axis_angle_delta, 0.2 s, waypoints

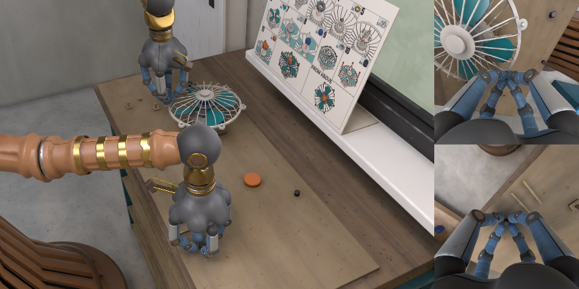R 448 -345 31, -1 0 -100, 100 0 -1, 21, tips 0 -22 179, 18 0 179, 0 19 179, -18 0 179. L 536 93 128, 0 0 -100, -50 -87 0, 4, tips 0 12 178, 12 0 179, 0 -11 178, -11 0 179. Base. Camera 230 -881 819, 33 68 -65, 90 -43 0

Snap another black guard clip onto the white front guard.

right position: 0.2 -0.1 -0.3; rotation: -0.34 -0.91 0.22 0.1; gripper: 1.1; thumb: 0.0 0.6 0.0; index: -0.5 0.0 0.0; middle: 0.0 -0.5 0.0; ring: 0.5 0.0 0.0
left position: 0.0 0.0 -0.1; rotation: 0.59 0.81 0.03 0.1; gripper: 0.0; thumb: 0.0 -0.5 -0.3; index: -0.8 0.0 -0.4; middle: 0.0 0.6 -0.3; ring: 0.8 0.0 -0.4
base: 0.0 0.0 0.0
